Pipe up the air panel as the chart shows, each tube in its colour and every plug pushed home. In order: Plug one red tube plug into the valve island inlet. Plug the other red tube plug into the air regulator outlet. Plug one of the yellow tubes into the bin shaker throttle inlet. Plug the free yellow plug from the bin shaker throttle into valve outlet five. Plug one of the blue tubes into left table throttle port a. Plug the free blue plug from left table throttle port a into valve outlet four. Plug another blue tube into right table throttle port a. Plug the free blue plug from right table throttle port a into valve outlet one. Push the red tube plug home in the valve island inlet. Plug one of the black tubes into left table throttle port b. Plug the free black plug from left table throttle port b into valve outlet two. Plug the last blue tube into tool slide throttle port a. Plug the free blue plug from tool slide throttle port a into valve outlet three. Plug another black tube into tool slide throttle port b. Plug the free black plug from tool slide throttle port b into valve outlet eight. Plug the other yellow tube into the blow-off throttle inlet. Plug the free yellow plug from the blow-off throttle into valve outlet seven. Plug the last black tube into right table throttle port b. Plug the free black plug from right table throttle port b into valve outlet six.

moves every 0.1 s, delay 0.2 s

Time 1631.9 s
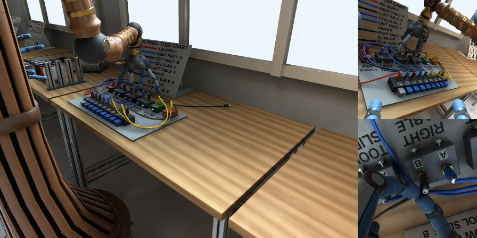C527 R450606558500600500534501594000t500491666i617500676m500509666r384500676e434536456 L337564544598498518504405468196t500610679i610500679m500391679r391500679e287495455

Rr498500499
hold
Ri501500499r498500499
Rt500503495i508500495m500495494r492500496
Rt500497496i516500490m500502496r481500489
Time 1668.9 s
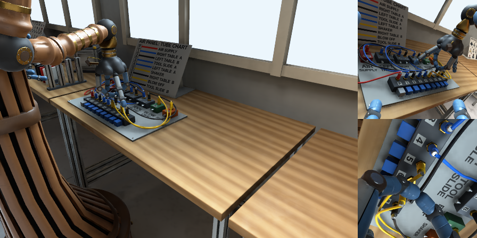C527 R430599514499600500587501549000t500491664i621500675m500510664r368500669e392531419 L337564543598498518504405468196t500610679i610500679m500391679r391500679e287495455

hold
hold
hold
hold
hold
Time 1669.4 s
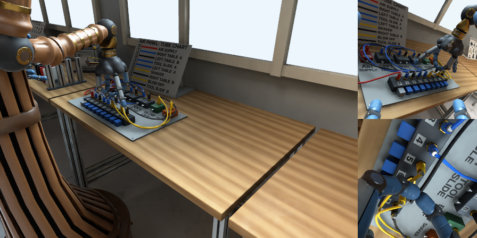C527 R430599514499600500587501549000t500491664i621500675m500510664r368500669e392531419 L337564543598498518504405468196t500610679i610500679m500391679r391500679e287495455

hold
hold
hold
hold
hold
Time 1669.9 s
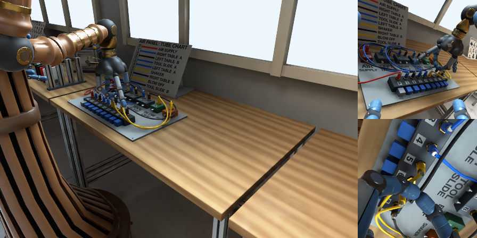C527 R430599514499600500587501549000t500491664i621500675m500510664r368500669e392531419 L337564543598498518504405468196t500610679i610500679m500391679r391500679e287495455

R502501499
R502502499
R501503499
R501504500
R502505500
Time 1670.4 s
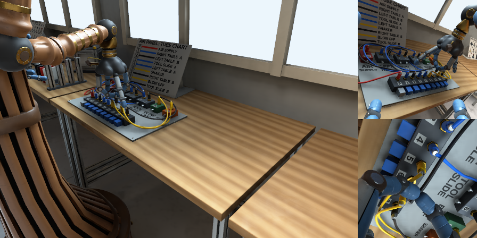C527 R431600514499600500587501549000t500491664i621500675m500510664r368500669e392531419 L337564543598498518504405468196t500610679i610500679m500391679r391500679e287495455

R503504500
R502504499
R501504499
R501503499
R501502500
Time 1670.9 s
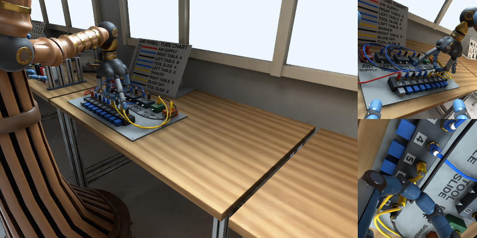C527 R431602514499600500587501549000t500491664i621500675m500510664r368500669e392531419 L337564543598498518504405468196t500610679i610500679m500391679r391500679e287495455

hold
hold
hold
hold
hold
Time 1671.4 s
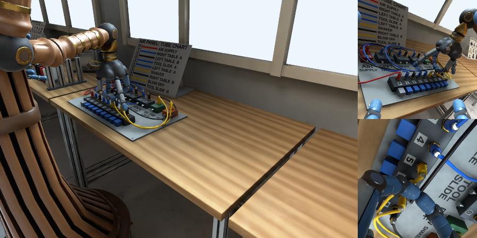C527 R431603514499600500587501549000t500491664i621500675m500510664r368500669e392531419 L337564543598498518504405468196t500610679i610500679m500391679r391500679e287495455

hold
hold
hold
hold
hold
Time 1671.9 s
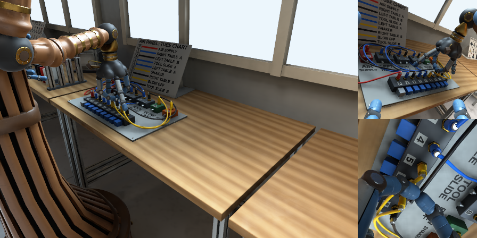C527 R431603514499600500587501549000t500491664i621500675m500510664r368500669e392531419 L337564543598498518504405468196t500610679i610500679m500391679r391500679e287495455

hold
hold
hold
hold
hold
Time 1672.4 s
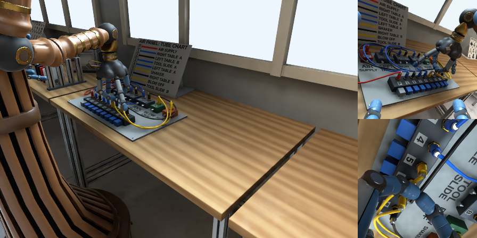C527 R431603514499600500587501549000t500491664i621500675m500510664r368500669e392531419 L337564543598498518504405468196t500610679i610500679m500391679r391500679e287495455

hold
hold
hold
hold
hold
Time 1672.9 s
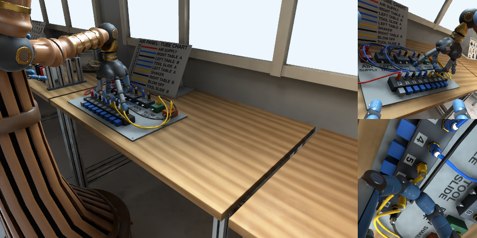C527 R431603514499600500587501549000t500491664i621500675m500510664r368500669e392531419 L337564543598498518504405468196t500610679i610500679m500391679r391500679e287495455

hold
hold
hold
hold
hold
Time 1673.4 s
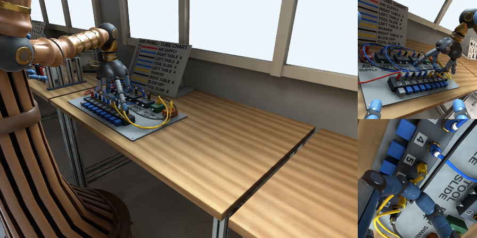C527 R431603514499600500587501549000t500491664i621500675m500510664r368500669e392531419 L337564543598498518504405468196t500610679i610500679m500391679r391500679e287495455

hold
hold
R501501499
hold
R501501500
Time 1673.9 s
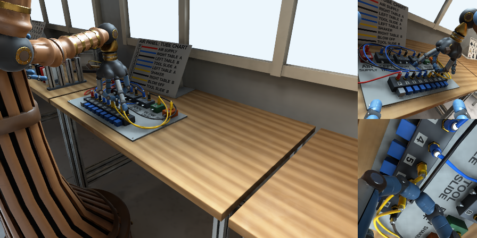C527 R431603514499600500587501549000t500491664i621500675m500510664r368500669e392531419 L337564543598498518504405468196t500610679i610500679m500391679r391500679e287495455

R501502500
R501502500
R501502500
R501502500
R501502500
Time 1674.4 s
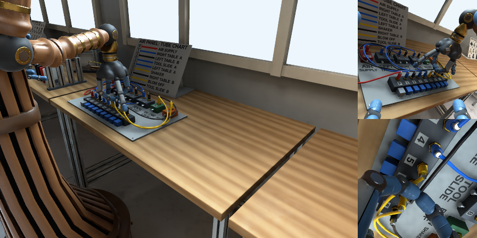C527 R431604514499600500587501549000t500491664i621500675m500510664r368500669e392531419 L337564543598498518504405468196t500610679i610500679m500391679r391500679e287495455

R501502500
R501503500
hold
hold
R501501500
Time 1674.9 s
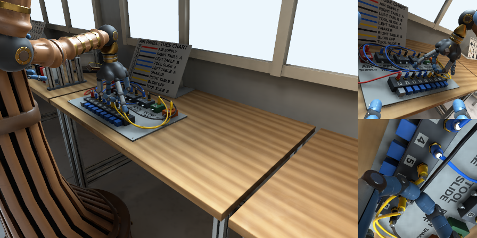C527 R431605514499600500587501549000t500492664i621500675m500510664r368500669e392531419 L337564543598498518504405468196t500610679i610500679m500391679r391500679e287495455

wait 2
R501502500m500491494
R501503500t500508493m500487490
R501503499t500509492i498500501m500486489r501500501
R501504499i497500501m500486489r502500501
R500505499t500509493i496500501
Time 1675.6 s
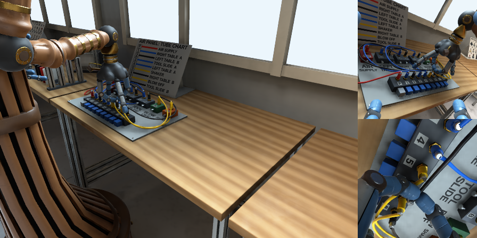C527 R431605514500600500587500549000t500492664i621500675m500509664r368500669e392531419 L337564543598498518504405468196t500610679i610500679m500391679r391500679e287495455

R500505499i496500501r502500501
R501505499i498500501r505500503
R502504498i499500501r506500503
R501504498i499500501r505500503
Rr504500502
